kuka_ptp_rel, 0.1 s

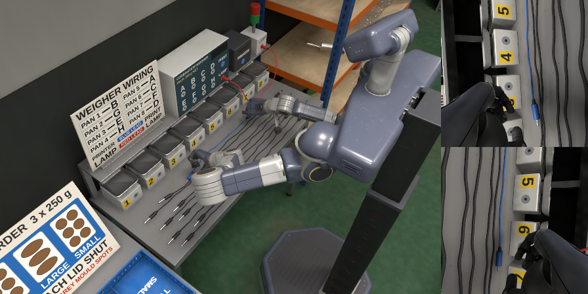R joints 55 16 -76 96 -15 -52 -23, 549 -208 49, 42 -57 -70, 79 61 -2, 13, tips 18 27 106, 18 67 108, 7 44 75, -10 40 66, -22 39 59. L joints 46 78 -129 100 0 -57 53, 539 238 58, 43 56 -71, -80 60 0, 13, tips 18 -27 106, 18 -66 108, 6 -44 74, -10 -40 66, -21 -39 60. Torso joints 589. Base. Camera -145 917 1236, 42 -53 -74, -79 -62 -1

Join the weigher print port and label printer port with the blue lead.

R: PTP_REL {A1 -3.54, A2 1.76, A3 1.66, A4 -2.56, A5 -0.85, A6 0.29, A7 3.45}
L: PTP_REL {A1 -0.46, A2 -0.80, A3 0.12, A4 -2.41, A5 0.07, A6 1.01, A7 0.08}
